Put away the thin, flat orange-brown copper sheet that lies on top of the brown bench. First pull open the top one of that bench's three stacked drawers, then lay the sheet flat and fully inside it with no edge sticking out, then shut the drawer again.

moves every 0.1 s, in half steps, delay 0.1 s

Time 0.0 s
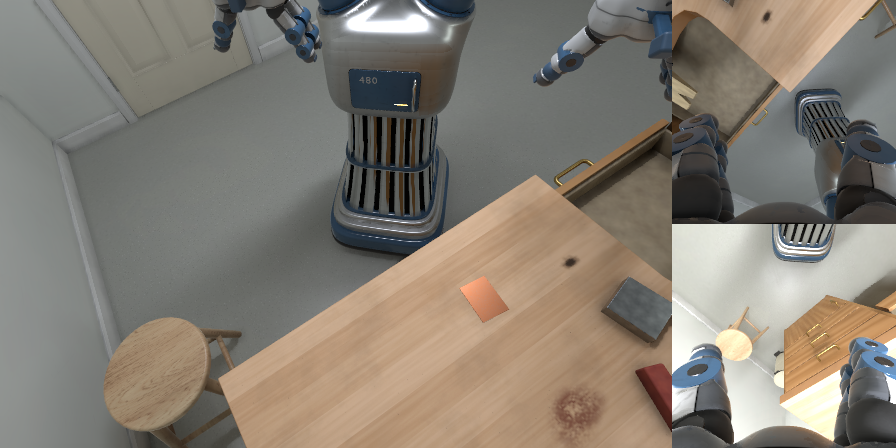C557 R468576383500600500597500478114t500428616i515570617m485570617e459515459 L579581353500600500403500522115t500572616i515429617m485429617e582519431

hold
R503510495495504494500t500505500i500494500m500494500 L491506492493500501500
R510526484487512482500t500511500i500488500m500488500 L477516475481498503500
R519546469482518476500t500511500i500489500m500489500 L459526456475496505500
R527564457480518473500t500510499i500490499m500490499 L443536441473498505500
R530578449481516471500t500510499i500490499m500490499 L437544430473498505500
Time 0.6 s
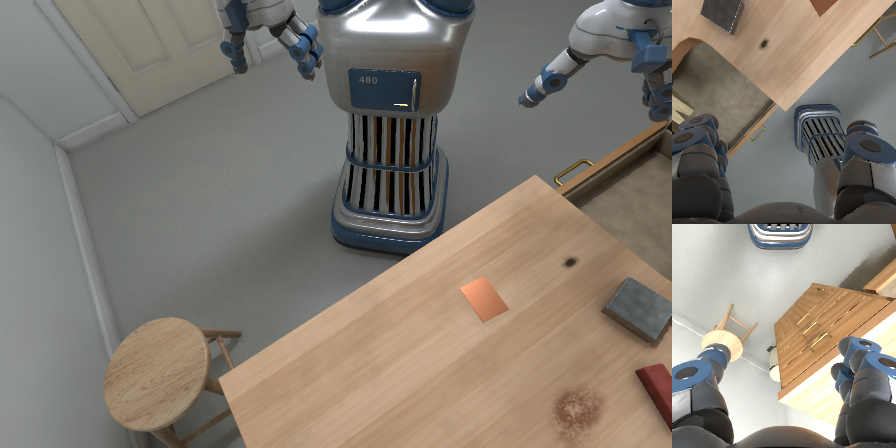C557 R471584378513599489594484469098t500438617i515559618m485559618e457516460 L573585347497599486402500521115t500572616i515429617m485429617e581519431

R529582447483518473500t500511500i500489500m500489500 L436546426473498505500
R529582450480518473500t500511500i500488500m500488500 L436546426471496506500
R530580452480518473500t500512500i500488500m500488500 L436548429471496506500
R530580452480518473500t500511500i500488500m500488500 L437548433471498506500
R532582448480518473500t500511500i500488500m500488500 L438550432473498505500
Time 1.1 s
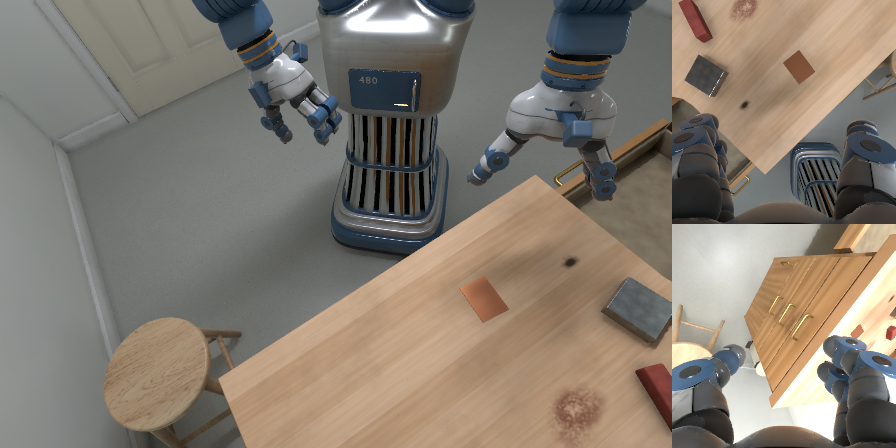C557 R479606363534589469580455460067t500454616i515544618m485544618e451524451 L555599327494592461402501518115t500572616i515429617m485429617e573526422

R532582448480520473500t500512500i500488500m500488500 L438550432473498505500
R532582448480518473500t500512500i500488500m500488500 L438548432470498504500
R532582450480518473500t500504499i500497499m500497499 L440550430470496504500
R533582452480518473500t500511496i500490497m500490497 L438552432471496506500
R529584450480518473500t500504500i500496500m500496500 L445552439475498505500
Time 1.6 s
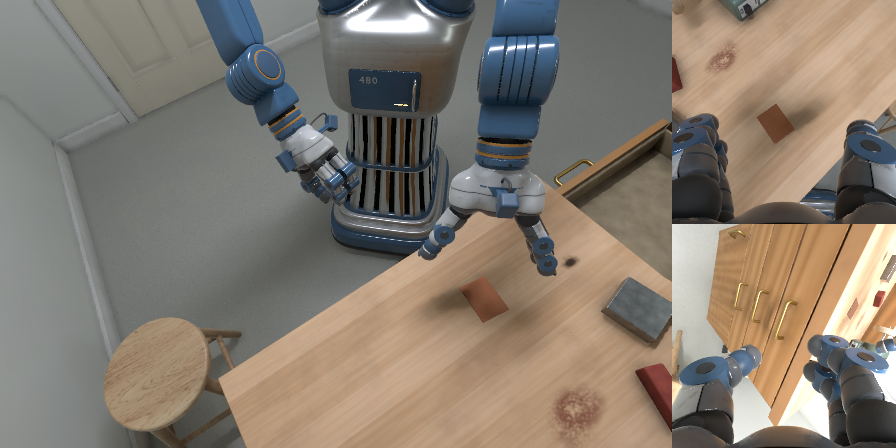C557 R487629349547571447558430458041t500467616i515531617m485531617e442544440 L538613308491579439401500515115t500572616i515429617m485429617e560538412

R526584450480518473500t500508498i500494499m500494499 L456548450481498503500
R524582451478518474500t500499501i500500501m500500501 L468542464487498503500
R527582451478520474500t500504499i500496499m500496499 L478534477493500501500
R526572460480520473500t500498502i500501501m500501501 L490522488
R520556471480518473500t500498501 L497510497
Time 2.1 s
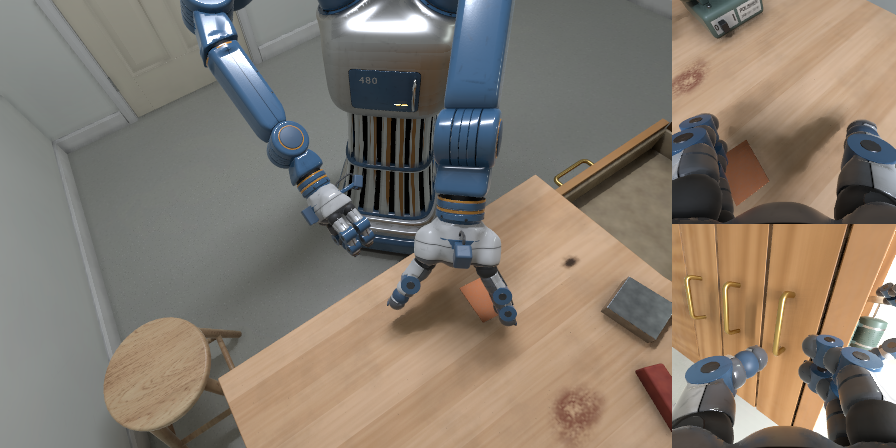C557 R495652335551547428531412465029t500474615i515525617m485525617e433586434 L528624297490571430401500514115t500572616i515429617m485429617e550554405

R510534484483514480500i500502501m500502501
R502514496492508491500
hold
R500500500
hold
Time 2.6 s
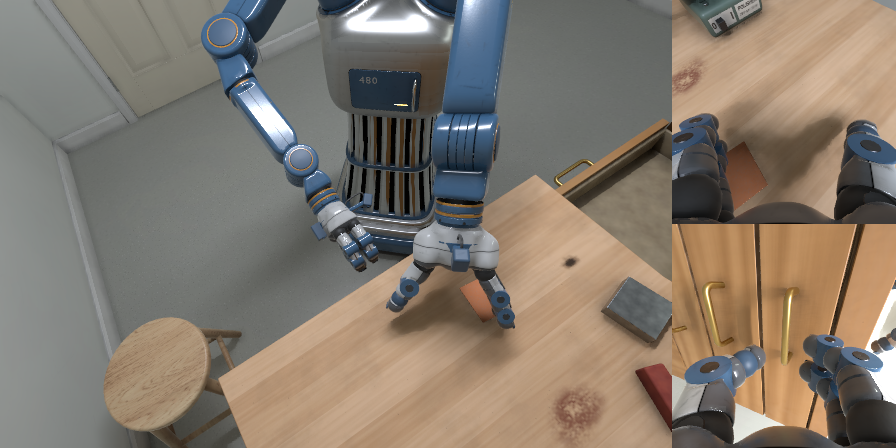C557 R497658332550534420518406471033t500471616i515527617m485527617e434611438 L528625297490570430401500514115t500572616i515429617m485429617e549556405

R508502491
R519506476
R527510467
R529512466
R523510471
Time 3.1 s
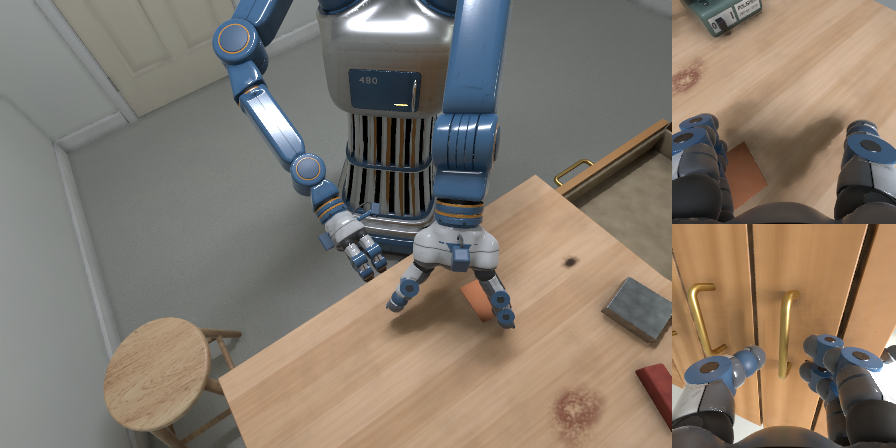C557 R501660327550534420518406471033t500471616i515527617m485527617e440613435 L528625297490570430401500514115t500572616i515429617m485429617e549556405

R515508477
R508504485
hold
hold
Ri500499500m500499500
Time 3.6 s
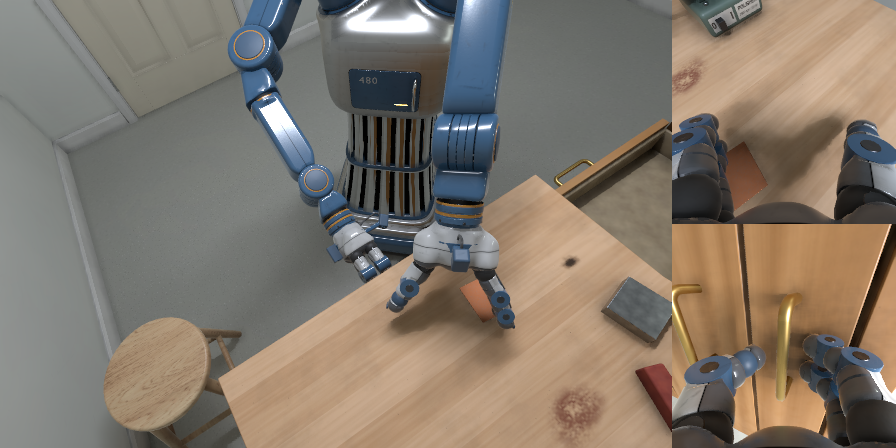C557 R504662322550534420518406471033t500471616i515527617m485527617e448615431 L528625297490570430401500514115t500572616i515429617m485429617e549556405

Rt500505500i500495500m500495500
hold
Rt500505500i500495500m500495500
Rt500505500i500494500m500494500
Rt500505500i500494500m500494500
Rt500505500i500494500m500494500
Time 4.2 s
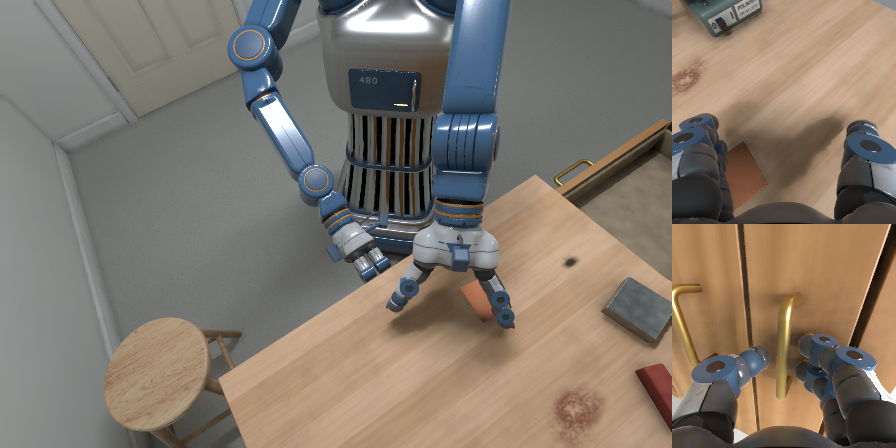C557 R504662322550534420518406471023t500476616i515522618m485522618e448615432 L528625297490570430401500514115t500572616i515429617m485429617e549556405

Rt500505500i500494499m500494499
Rt500505500i500493501m500493501
Rt500505500i500493503m500493503
Rt500505500i500493502m500493502
Rt500505500i500492499m500492499
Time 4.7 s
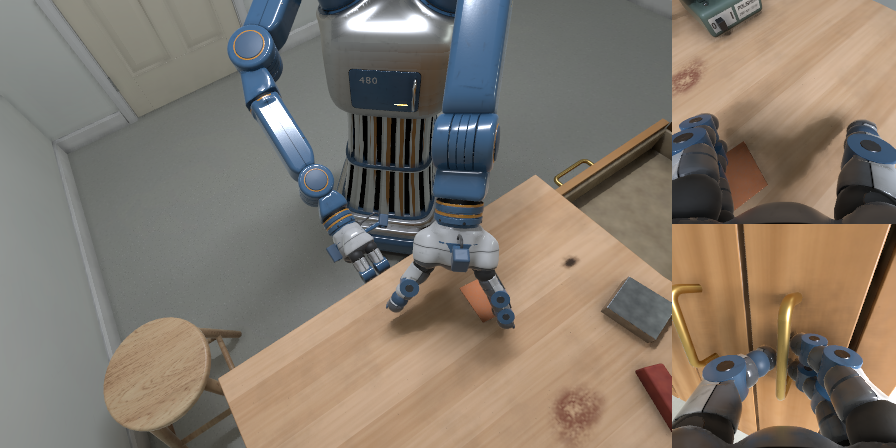C557 R504662322550534420518406471009t500483616i515514620m485514620e448615432 L528625297490570430401500514115t500572616i515429617m485429617e549556405

Rt500505500i500492497m500492497
R496498508t500503498i500495498m500495498 L504500502
R490498519t500511492i500489494m500489494 L511504504
R478498533t500518485i500483489m500482489 L512510505
R470498548t500520483i500481487m500481487 L508514504
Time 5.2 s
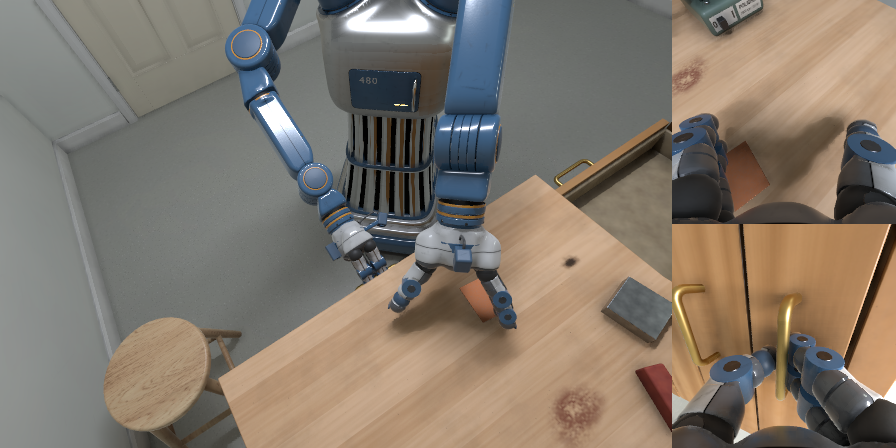C557 R503662324550534420518406471000t500487616i515508620m485508620e445614433 L529626297490570430401500514115t500572616i515429617m485429617e550556405

R462498560i500485490m500484489 L503514503
R454496570t500516487i500489493m500487492 L500510503
R449494576t500515488 L500510503
R447492580 L500516503
R449494579t500518487i499486490m501486490 L493514511
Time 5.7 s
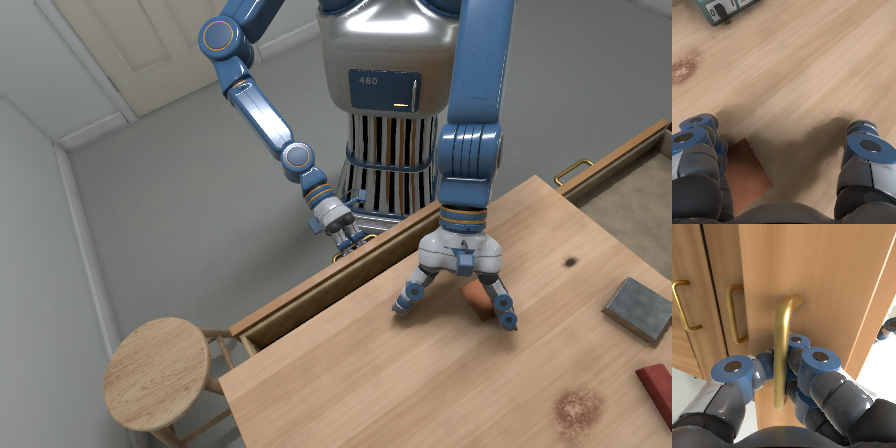C557 R493662340550534420518406471000t500491613i516502617m484502617e428614445 L530630298490571430401500514115t500572616i515429617m485429617e550557404

R450494578t500519486 L485508528
R450496578 L471504547
R449496576 L463502565m497503501
R452494568t500520484i498488491 L456500573m496503502
R462494558 L453500572m496504502
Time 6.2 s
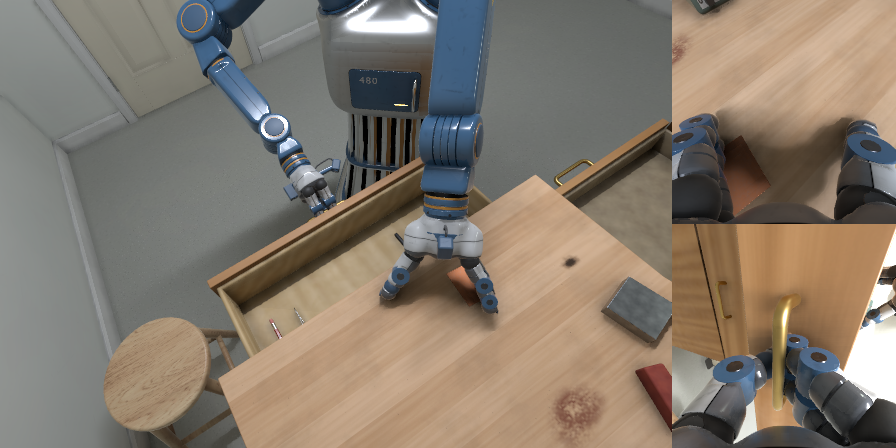C557 R479662362549534420518406471000t500491614i516501616m484501616e413614465 L525631306490570429401501515115t500572616i515429617m488427616e543551409

R470494546 L461500563m495504502
R478494533 L471498550m495504502
R487494521 L483498532m494504502
L492498515
Lm495503501
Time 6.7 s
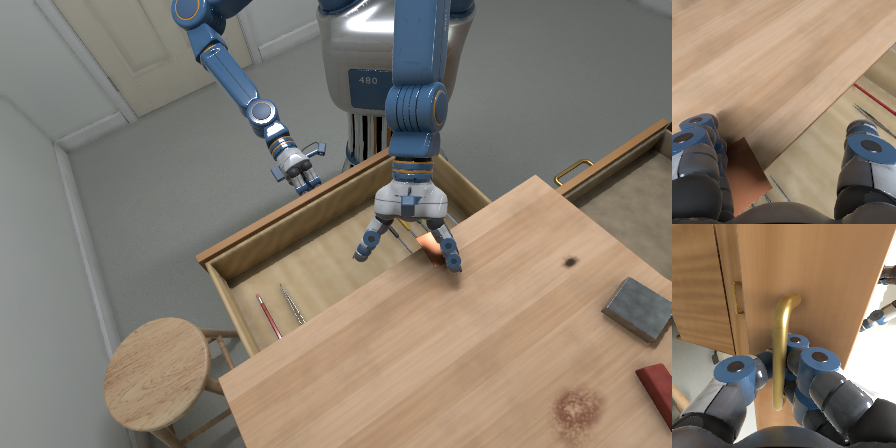C557 R472662373549534420518406471000t500491614i516501616m484501616e407614478 L516631321490570429401501514115t500572616i515429617m486429617e531543418

Rt500520483i498489492m501488491
hold
L502492499
L505480496
L505474496499506493500
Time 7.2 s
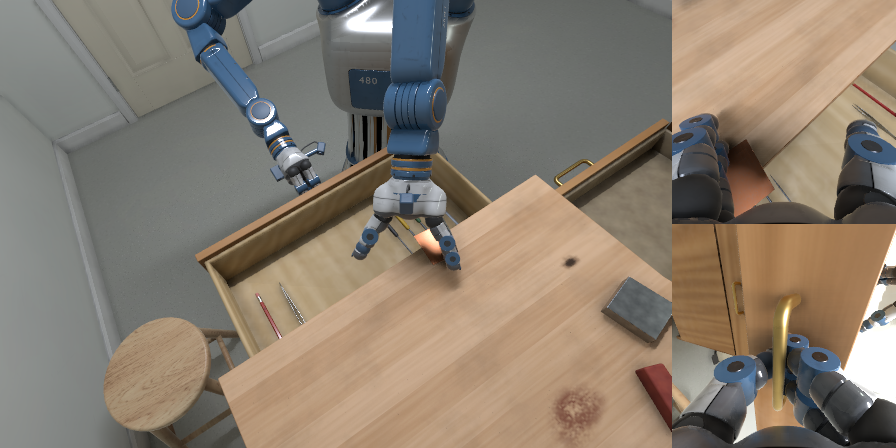C557 R472662373550534420518406471000t500491614i516501616m484501616e407614478 L516629321490570430401501514115t500572616i515429617m482431618e532542418

L501478502496514480500i500501500m502500500
Rt500520482i497490493m502489492 L499480508494520471500t500495500i500506500m503505499
L499480514493522470500t500488500i500512500m503510499
L501482520493522470500t500488500i500511500m502510499
L502488524494520468500t500489499i500511499m501510499
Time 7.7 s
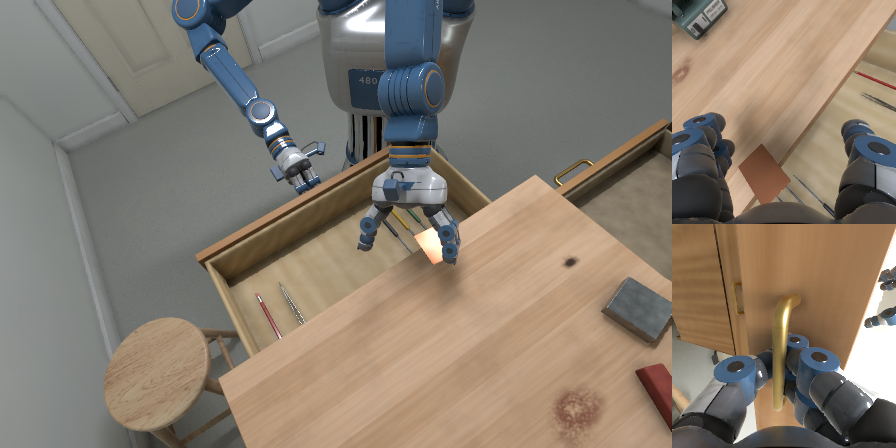C557 R472662373550534420518406471000t500492614i516500616m484501616e407614478 L516624322494569428407523529104t500564617i515438618m484439618e529540422

L505496527494520468500t500490499i500511499m501511499
L507506528494522468500t500489500i500511500m500511500
L510512525493522470500t500488500i500512500m500512500
L509514524493520470500t500488500i500512500m500512500
L509514521494520468500t500488500i500512500m500512500e448530528
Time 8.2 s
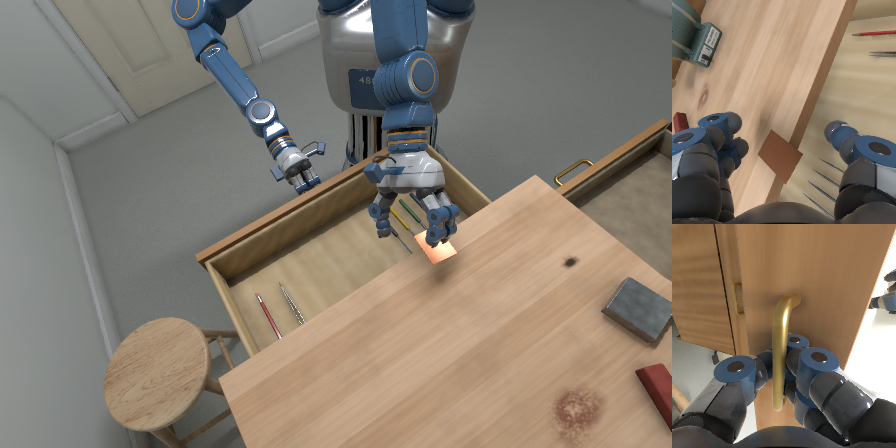C557 R472662373550534420518406471000t500492614i516500616m484501616e407614478 L518625329499565424426551544072t500549616i515453617m485454617e519540429

L510516518494520468500t500488500i500512500m500512500
L511520517493520470500t500488500i500512500m500512500
Rt500521481i496491494m503490493 L513522515493522470500t500488500i500512500m500512500
L513520513494522468500t500494500i500505500m500504500
L515520511494520468500t500492497i500506498m500506498
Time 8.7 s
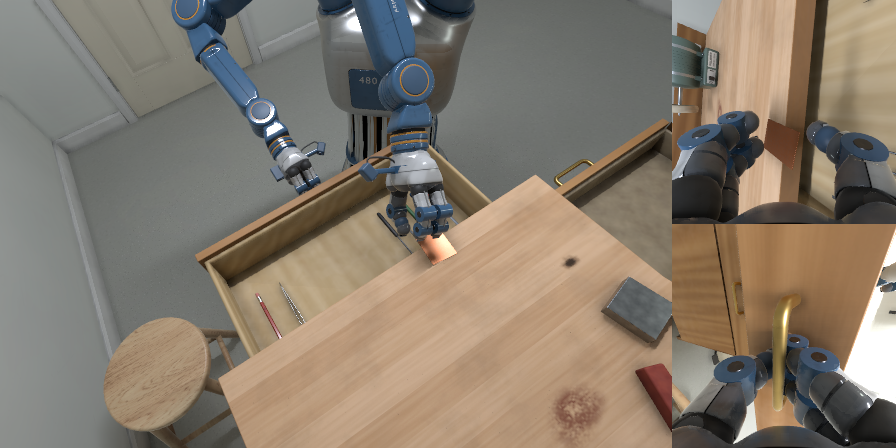C557 R472662373550534420518406471000t500492614i516500616m484501616e407614478 L521631333502560420455572553040t500532616i515469618m485470618e505550437

L516518507493520470500t500497500i500503500m500503500
L520518502493522470500t500497499i500503499m500503499
L520514496493522470500t500490496i500508497m500508497
L518506493493520470500t500499500i500502500m500502500
L512500493496514477500t500498500i500502500m500502500
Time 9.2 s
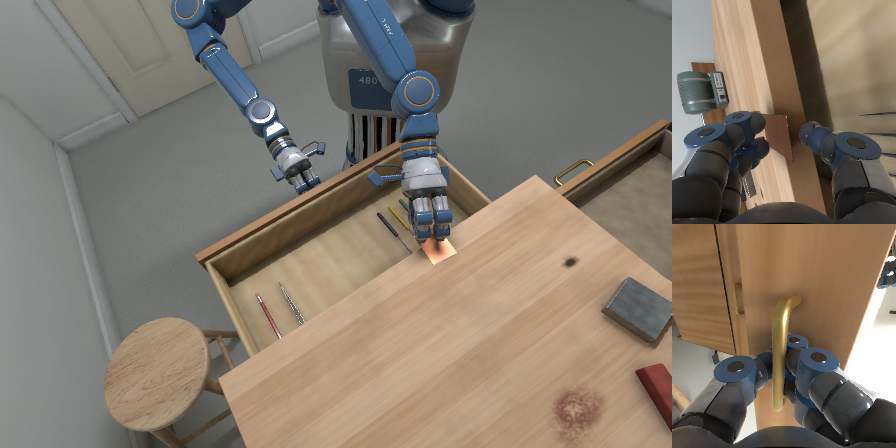C557 R472662373550534420518406471000t500492614i516500616m484501616e407614478 L526635333503554416490584554026t500524614i515475616m485476616e497566440

L509498492t500492497i500507498m500507498
L506498495499502498500t500501501i500499501m500499501
Rt500521480i495492495m503491494 Lt500495498i500505499m500505499
Lt500505503i500497502m500497502
hold
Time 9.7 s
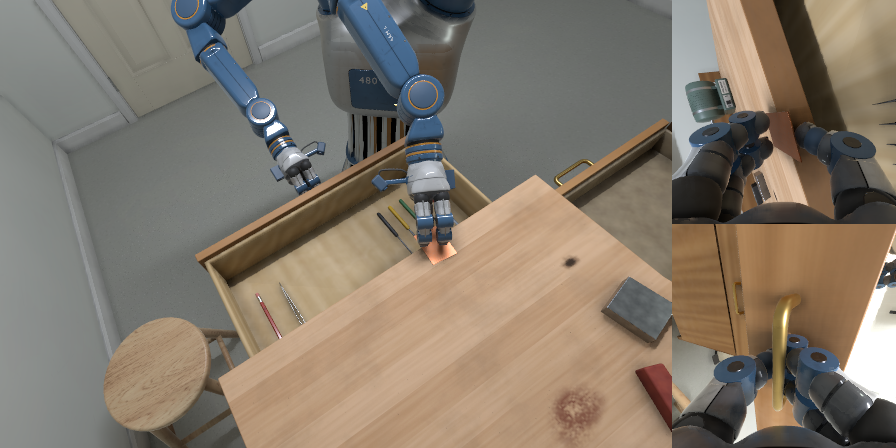C557 R472662373550534420518406471000t500492614i516500616m484500616e407614478 L527635332502553415499585553020t500521613i515478616m485479616e496571440

hold
hold
hold
L501496504t500501500e498504501
Le498504501
hold
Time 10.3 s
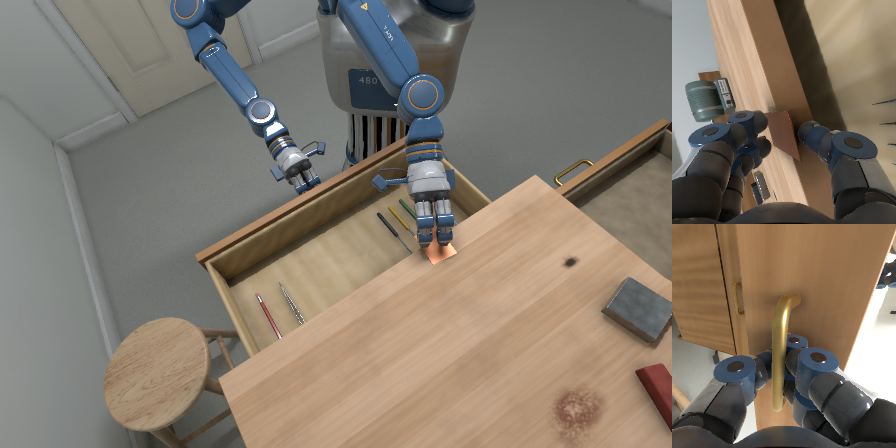C557 R472662373550534420518406471000t500492614i516500616m484500616e407613478 L527635332503553415499585553027t500525616i515476617m485476617e496571440

hold
Rt500522479i494493495 Lt500497500i500503500m500503500
Rm504492495 Lt500495500i500505500m500505500
Lt500495500i500505500
Lt500495500i500505500m500505500
Lt500495500i500505500m500505500
Ri494494496m504493495 Lt500495500i500506500m500505500
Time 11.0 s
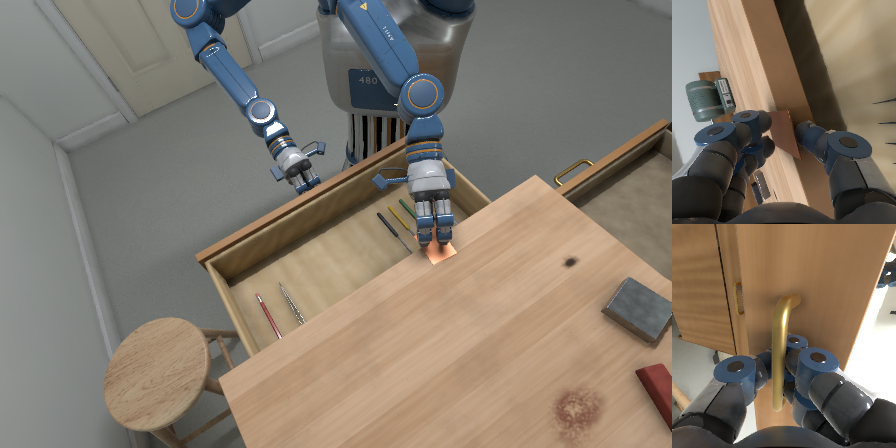C557 R472662373550534420518406471000t500492614i516500616m484500616e407613477 L527635332502553415499585553018t500521616i515480618m485480618e496571440

Lt500495500i500506500m500506500
Lt500494499i500507502m500507502
L502498499t500493499i500507502m500507502
Lt500493499i500508500m500508500
Lt500493499
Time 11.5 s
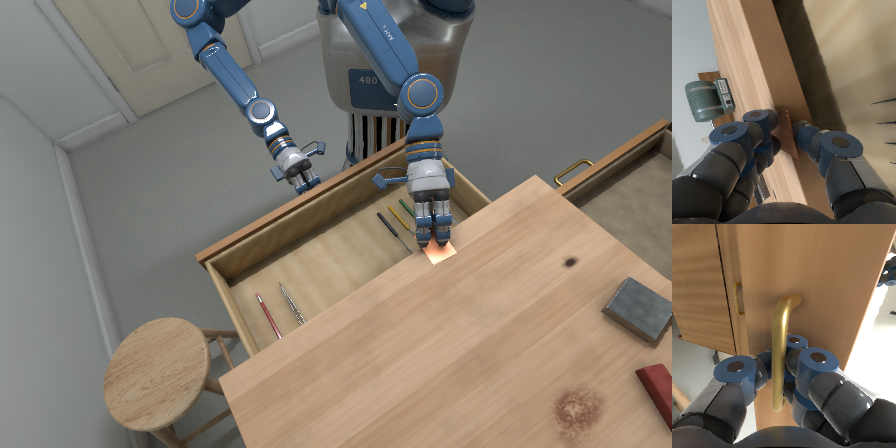C557 R472662373550534420518406471000t500492614i516500616m484500616e407613477 L527635332502553415499585553008t500517617i515487621m485487620e496571440

Rt501522478m505494496 Lt500495498i500502499m500502499
Lt500487492i500510495m500509495
Lt500480485i500517490m500516490
Ri493495496 L503496497t500476479i500522485m500521485
L503488500t500478481m500520486
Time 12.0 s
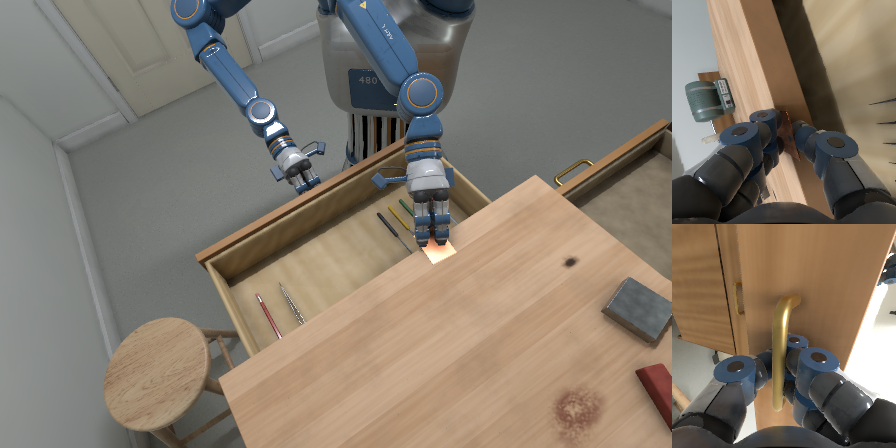C557 R472662373550534420518406471000t500492614i516500616m484500616e407613478 L527635332502553415498585553001t500514617i515490620m485490620e495571440

L499480506t500479483i500521486m500520487
Rt501523477 L490478519
L480480535t500482486
L475486544
L476492540e484492540
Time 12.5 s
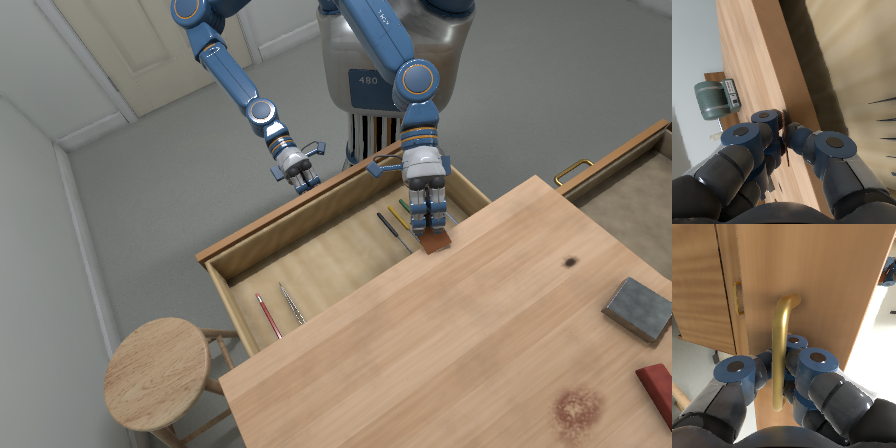C557 R472662373549534420518406471000t500492614i516500616m484500616e407613478 L525630336502552415498585552000t500510614i515492620m484493619e494566445

L486498524
L495498509t500488491i501517489m501515490
Rt501523476i492496497 Lt500490493i501515491m501513492
hold
L497500500501498502500
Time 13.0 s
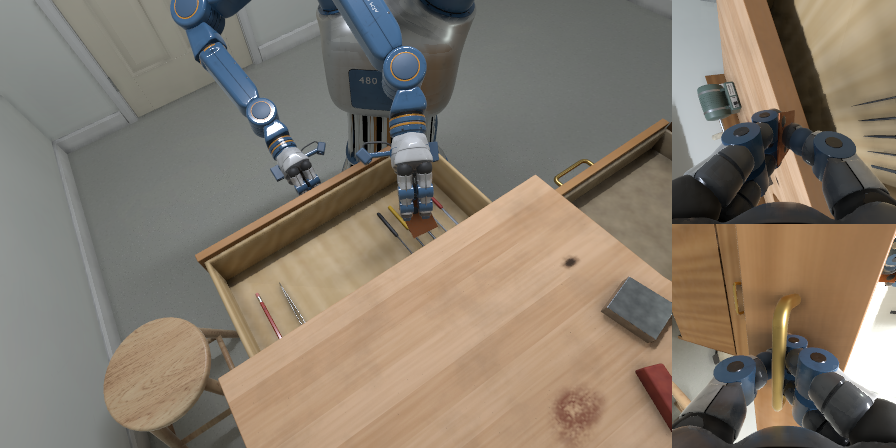C557 R472662373549534420518406471000t500492614i516500616m484500616e407613478 L521629342503553415499585553000t500509613i515492620m485492619e491565451

L485506492507496502500
L469512481511494501500
Rt501523476m506495497 L453522471513494500500i500516490m500515491
L442532465513494500500m500515490
L444544464513494503500t500488491i500518488m500517488
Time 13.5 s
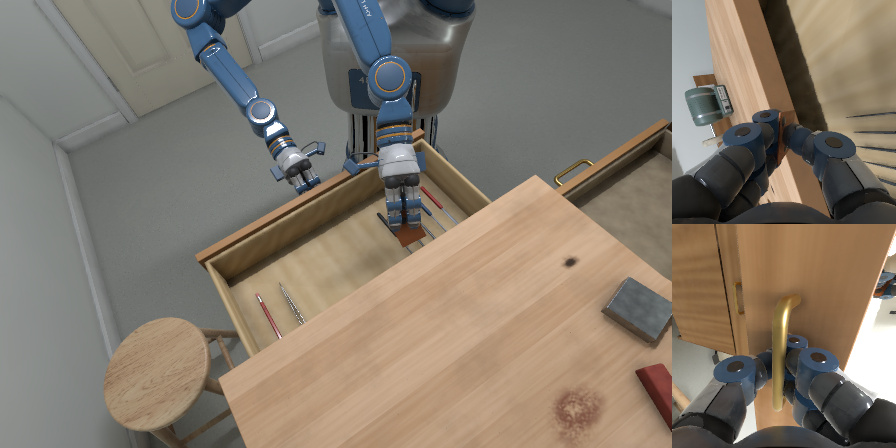C557 R472662373550534420518406471000t500492614i516500616m484500616e407614478 L515633337505559419496581559000t500509614i515492620m485492619e496559445

L452554467513492503500t500486489i500520486m500519487
L463564471513492503500t500485488i500521485m501519486
L474570478513494503500
L487568490511496501500
L496558498
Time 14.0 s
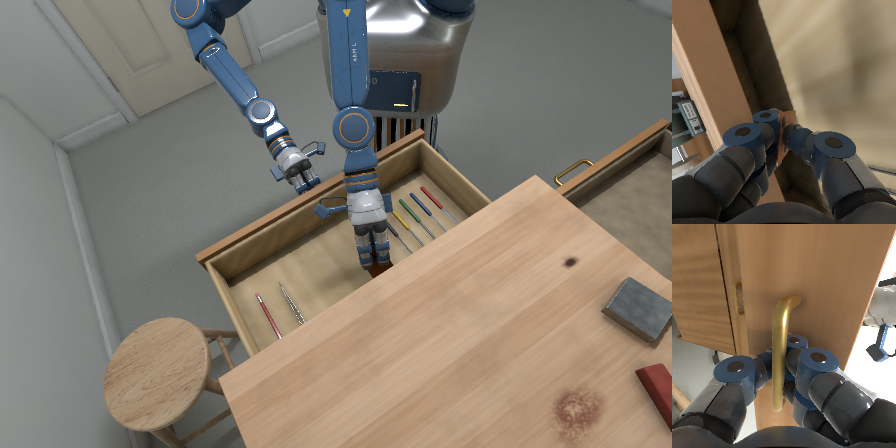C557 R472662373550534420518406471000t500492614i516500616m484500616e407613478 L502649328510569428490573568000t500509613i515492619m485493619e506564428

L500542500503500500500t500487491i501519488m500518488
Ri492497498 L501530502t500491495i501515491m500514491
L500522513
L499518521498500501500t500490493i500514491
L498518523i500513492m500515490
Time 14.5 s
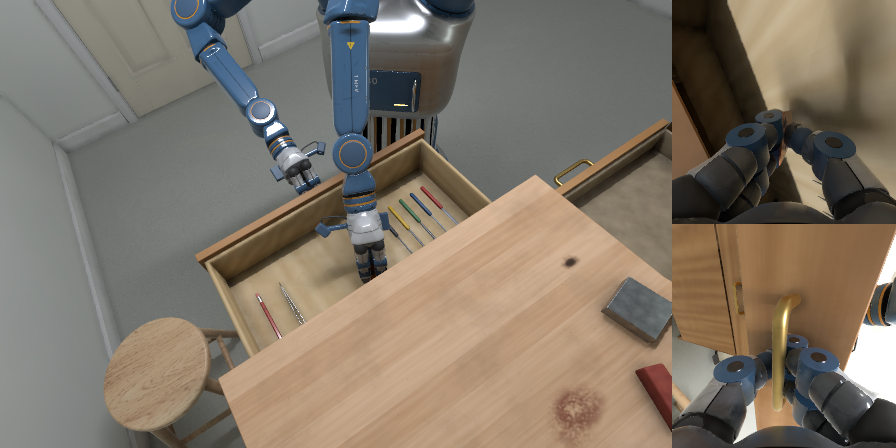C557 R472662373550534420518406471000t500492614i516500616m484500616e407613478 L502661329511571430490570570000t500510615i515494619m485492619e506572425

L498518517t500492495i500509495m500511493
L499512511503500500500t500497499i500502499m500504498
L499506508t500500499i500499501m500499499
L500504510506500501500t500500499i500498500m500497497
L499502514507500502500t500501499i500498501m500496498
